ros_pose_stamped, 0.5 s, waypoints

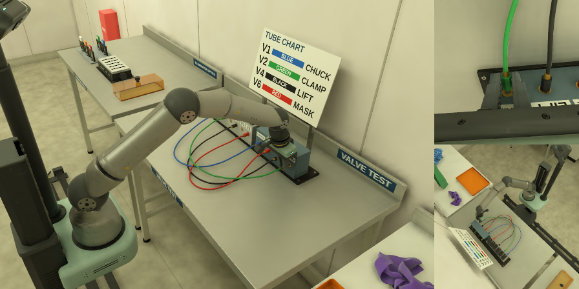R 700 -124 69, 25 0 -97, 1 100 1, 14. Base. Camera -92 -887 907, 45 69 -57, 83 -55 0
pose: {position: {x: 0.7003, y: -0.1244, z: 0.0689}, orientation: {x: 0.003, y: 0.992, z: 0.003, w: 0.127}}
gripper: {position: 0.0135}
base: {forward: 0.0000, left: 0.0000, turn_left: 0.000}

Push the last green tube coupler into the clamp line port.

pose: {position: {x: 0.7161, y: -0.1245, z: 0.0689}, orientation: {x: 0.004, y: 0.991, z: 0.002, w: 0.131}}
gripper: {position: 0.0000}
